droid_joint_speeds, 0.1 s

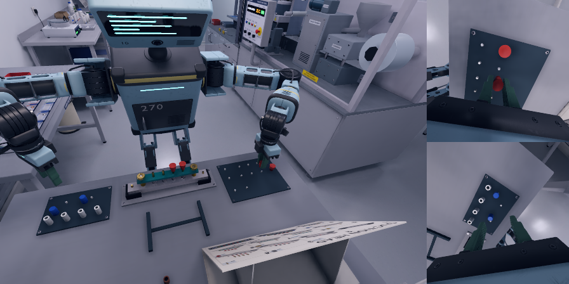R joints 135 77 -100 119 -82 95 -92, 410 -382 151, 0 0 -100, -71 -70 0, 52. L joints 121 68 -100 115 -91 84 -43, 447 349 64, 0 0 -100, 100 0 0, 20. Torso joints 408. Base. Camera 947 -57 657, -73 27 -63, 30 95 6

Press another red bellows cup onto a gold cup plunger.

[-0.01, 0.00, -0.01, 0.00, -0.01, -0.01, 0.00, 0.53, 0.39, -0.42, -0.11, 0.21, 0.28, 0.11, 0.60, 0.84, 0.005, 0.000, 0.000, 0.00]
